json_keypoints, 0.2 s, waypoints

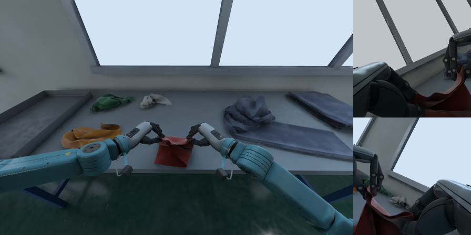R 506 -55 100, 39 57 -73, 73 30 62, 0, tips 15 37 125, 21 50 126, 5 51 126. L 512 64 103, 37 -58 -73, -72 32 -62, 0, tips 15 -36 126, 22 -51 126, 3 -52 126. Base. Head 0 40. Camera 198 0 467, 77 0 -64, 0 -100 0
{"right": {"points": [460.1, -123.0, 187.8, 499.1, -58.2, 94.1, 513.7, -52.3, 106.4], "thumb": [15.2, 37.2, 125.0], "index": [20.5, 50.3, 125.6], "middle": [4.9, 50.9, 125.7]}, "left": {"points": [467.1, 133.6, 190.2, 504.5, 67.6, 96.6, 519.1, 61.2, 109.1], "thumb": [15.4, -36.1, 125.6], "index": [22.0, -50.7, 125.8], "middle": [3.1, -52.0, 126.3]}, "base": [0.0, 0.0, 0.000], "head": [0.000, 0.699]}

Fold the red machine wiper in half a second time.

{"right": {"points": [452.3, -123.5, 178.7, 493.4, -59.2, 85.6, 508.0, -53.4, 98.1], "thumb": [19.2, 68.6, 110.2], "index": [19.1, 29.6, 115.6], "middle": [5.0, 40.4, 119.4]}, "left": {"points": [462.9, 138.1, 180.9, 501.3, 71.5, 88.2, 515.5, 65.1, 100.8], "thumb": [18.3, -69.9, 110.5], "index": [18.3, -29.5, 116.0], "middle": [4.4, -42.0, 120.8]}, "base": [0.1, 0.0, 0.000]}
